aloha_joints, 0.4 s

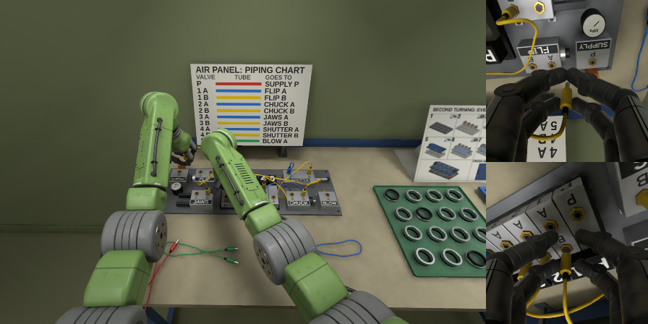R joints -28 32 33 36 26 -113 -1, 638 38 81, 22 -11 -97, 43 90 0, 15, tips 18 -16 147, 18 16 147, -18 16 146, -18 -16 147. L joints 1 26 48 41 45 -123 -56, 690 203 170, 27 -3 -96, 13 99 1, 0, tips 18 5 146, 18 -7 146, -18 -12 147, -18 11 147. Torso joints 776. Base. Head 0 46. Camera 116 1 744, 70 0 -72, 0 -100 0
[0.022, 0.462, 0.829, 0.710, 0.779, -2.147, -0.973, 0.00, 0.018, 0.005, 0.146, 0.018, -0.007, 0.146, -0.018, -0.012, 0.147, -0.018, 0.011, 0.147, -0.482, 0.559, 0.576, 0.636, 0.452, -1.978, -0.013, 0.12, 0.018, -0.016, 0.147, 0.018, 0.016, 0.147, -0.018, 0.016, 0.146, -0.018, -0.016, 0.147, 0.776, 0.000, 0.000, 0.000, 0.000, 0.798]

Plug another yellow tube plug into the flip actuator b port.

[0.023, 0.462, 0.829, 0.710, 0.779, -2.147, -0.973, 0.00, 0.018, 0.002, 0.144, 0.018, -0.002, 0.143, -0.018, -0.004, 0.144, -0.018, 0.003, 0.144, -0.475, 0.583, 0.573, 0.622, 0.456, -1.986, -0.017, 0.12, 0.018, -0.015, 0.146, 0.018, 0.015, 0.146, -0.018, 0.015, 0.146, -0.018, -0.016, 0.146, 0.776, 0.000, 0.000, 0.000, 0.000, 0.799]
